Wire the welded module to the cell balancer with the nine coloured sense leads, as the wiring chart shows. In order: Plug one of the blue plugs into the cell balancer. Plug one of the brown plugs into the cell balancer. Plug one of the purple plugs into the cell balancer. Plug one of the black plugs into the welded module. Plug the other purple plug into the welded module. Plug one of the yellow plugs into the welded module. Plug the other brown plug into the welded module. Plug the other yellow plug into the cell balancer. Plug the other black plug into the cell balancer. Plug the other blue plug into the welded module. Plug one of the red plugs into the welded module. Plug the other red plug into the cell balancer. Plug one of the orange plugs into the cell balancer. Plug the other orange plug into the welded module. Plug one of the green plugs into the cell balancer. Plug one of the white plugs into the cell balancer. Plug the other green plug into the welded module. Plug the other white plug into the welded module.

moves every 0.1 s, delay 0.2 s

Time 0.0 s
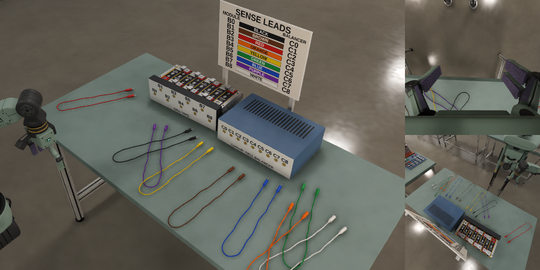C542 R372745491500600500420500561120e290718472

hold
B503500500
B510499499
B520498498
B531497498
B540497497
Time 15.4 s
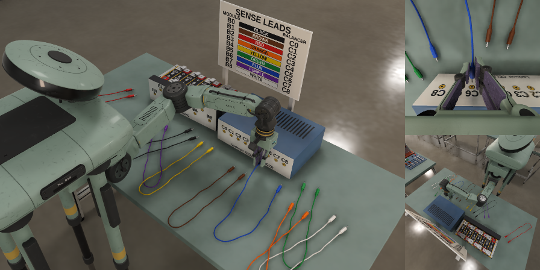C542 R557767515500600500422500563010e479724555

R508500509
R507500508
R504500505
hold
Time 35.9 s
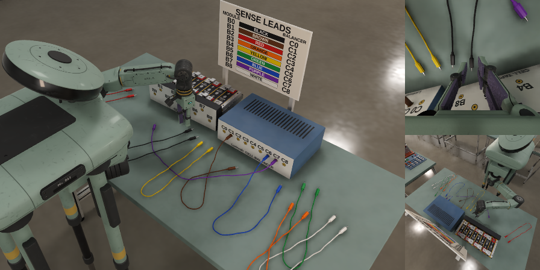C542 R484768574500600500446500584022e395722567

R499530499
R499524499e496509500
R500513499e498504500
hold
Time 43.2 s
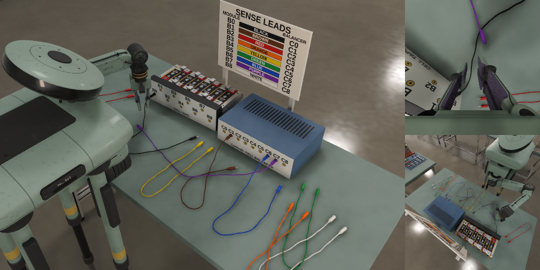C542 R437762590500600501406500467022e362710540

R496513473499482500500
R498514482499492500500
R499509492
hold
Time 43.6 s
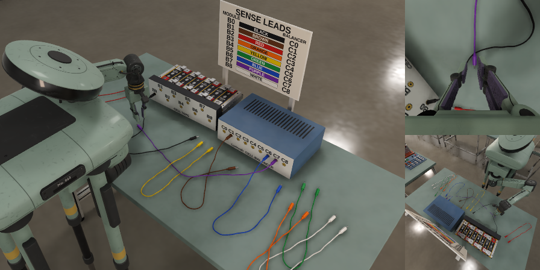C542 R435767578500600500419500442022e357708533

hold
hold
R499514500500500500495
R499527500
R499528500
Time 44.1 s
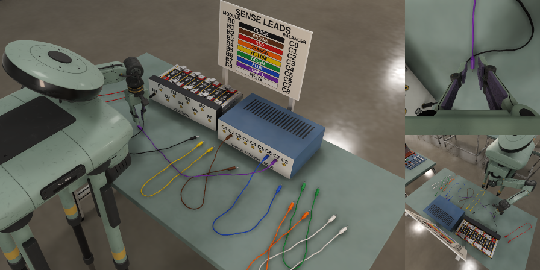C542 R435768578500600500419500442022e356710534

R499522500
R500512500e498503500
hold
R500501500500500500491
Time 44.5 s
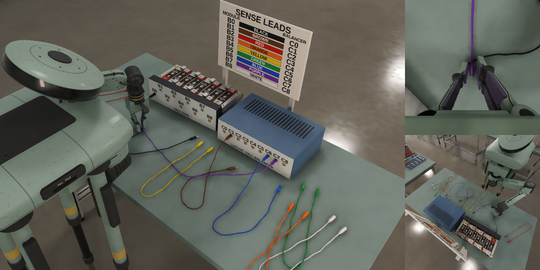C542 R435779578500600500419500442017e355714535

R500501500500500500491
R500501500500500500492
R500501500500500500494
R500501500500500500494
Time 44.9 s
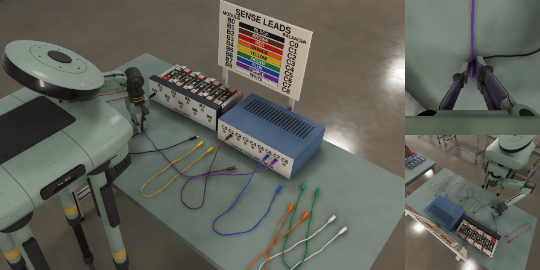C542 R435779578500600500419500442012e356714535

R500501500500500500494
hold
hold
hold
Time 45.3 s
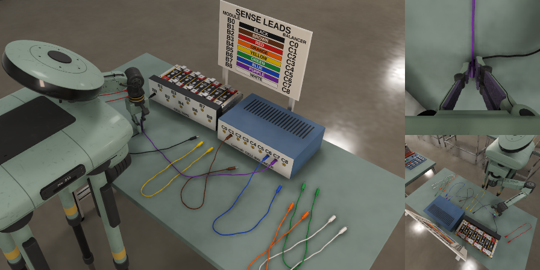C542 R435779578500600500419500442011e355714535

hold
R503495495
R506487492
R507476494
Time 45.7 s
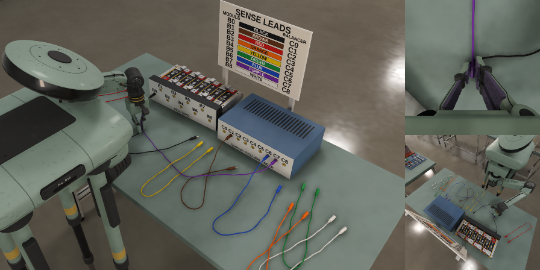C542 R435779577500600500419500442011e356713534

R511467498500503500500
R524465499500513500500e517485513
R537470499500525500500e527488524
R546477500500532500500e535494532
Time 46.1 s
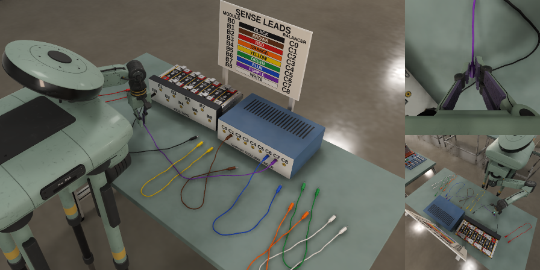C542 R441766575500600501415501448011e359708537

R549485500500534500500e538499534
R551489500500535500500e542501534
R551491501500534500500e543502531
R551492500500534499500e544504528
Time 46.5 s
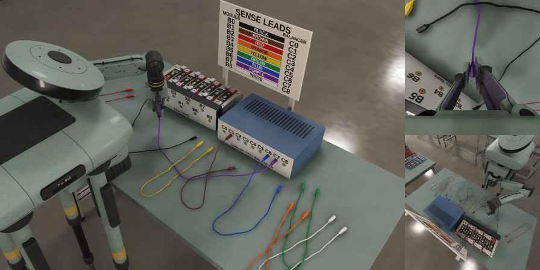C542 R462758576500600500400500496011e376707551

R551493500501534499500e546506526
R550496499501532499500e546505522
R547502499501528500500e544506518
R534509499501518499500e531507512
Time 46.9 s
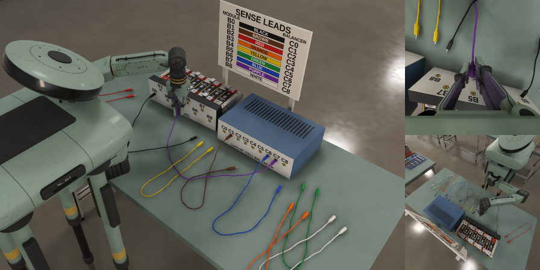C542 R484756576500600500410500544011e395708563

R519514500500507499500e515506506
R507510500e505505503
hold
hold
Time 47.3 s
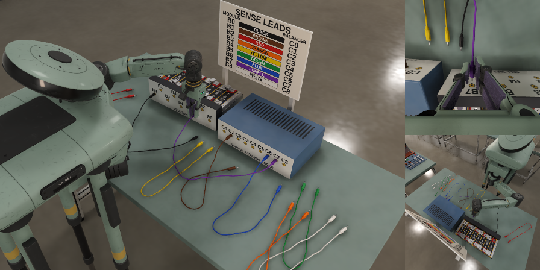C542 R494760576500600500419500558011e405711567

hold
hold
R503500506501501500500
R506500511
R508500511500501500500
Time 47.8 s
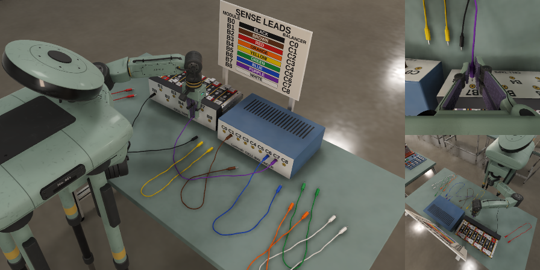C542 R494760576501600500419500558011e405711567

R507500509
R504500505
hold
hold
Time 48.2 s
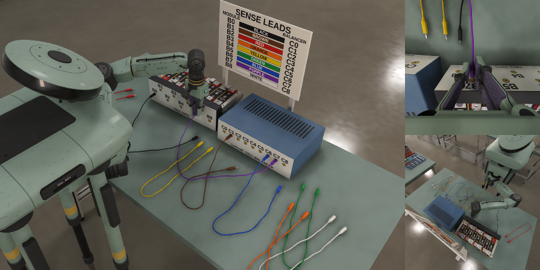C542 R497760580500600500419500559011e408712568

hold
R502500503
R504500505
R505500507
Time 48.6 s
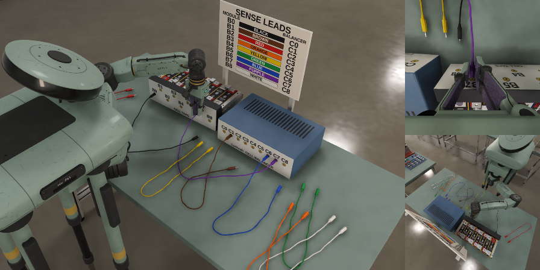C542 R497760581500600501419500559011e408712568

R505500508
R504500506
hold
R502500503
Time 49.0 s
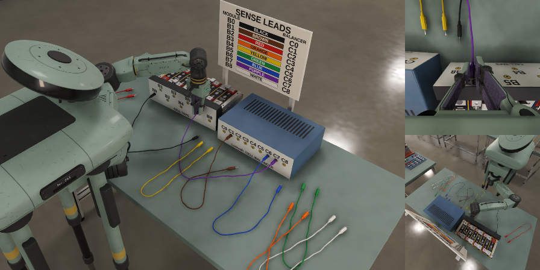C542 R498760582500600500420500559011e410712568

R500500501
hold
hold
R500500501501500500515
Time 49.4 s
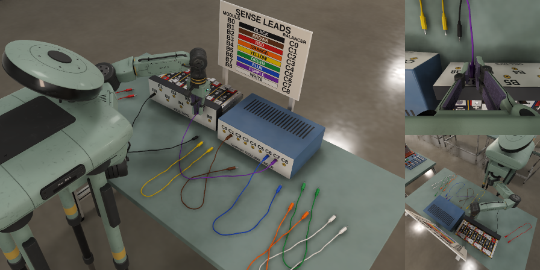C542 R498760582500600500419500559011e409712568

R501500501501500500511
hold
hold
R499498499
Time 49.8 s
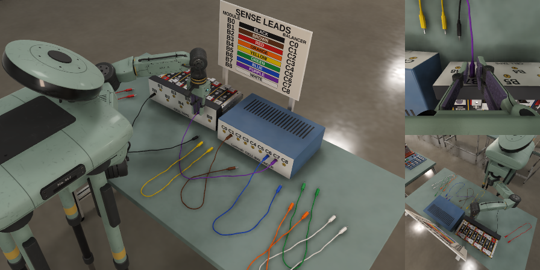C542 R498760582500600501419499559022e410712568

R499490496e499492497
R500481489e499487495
R499481476500501500500e498488495
R498487463500503500500e496491496
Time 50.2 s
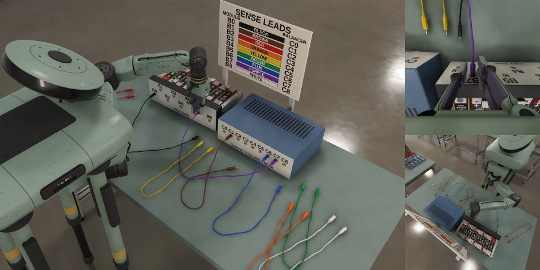C542 R498756580500600501419500559022e409709567

R498496456499503500500e496493497
R499504455499503500500e498496498
R500512459499503500500
R500517467
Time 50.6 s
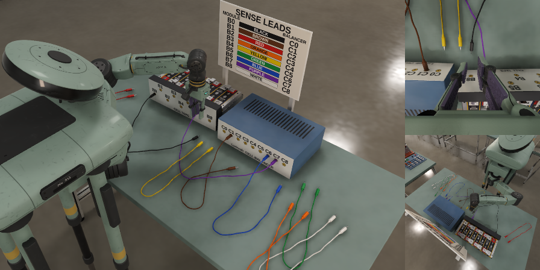C542 R498753563501600501422500563022e408706565

R500518479499501500500
R500516490
R500510496
hold
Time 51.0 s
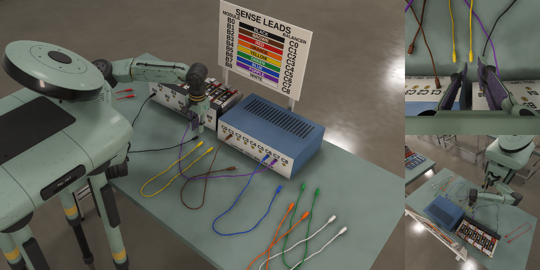C542 R498760553501600501423500564022e409708566

hold
hold
hold
R500513500
R500526500e500509503
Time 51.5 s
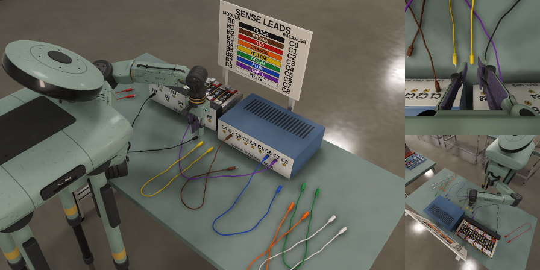C542 R498761553501600501423500564022e408709567

R500536499499499501500e502511504
R499538499
R500531500
R500522500
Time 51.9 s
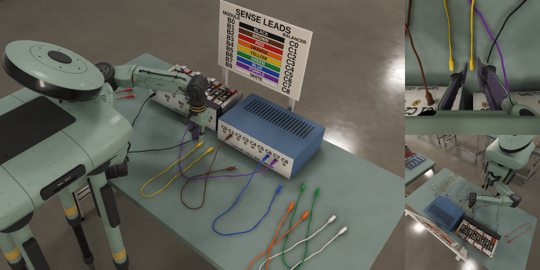C542 R498775552499600500423500563022e409714568

R500510500
hold
R500503500500500500490
R500503499500500500490
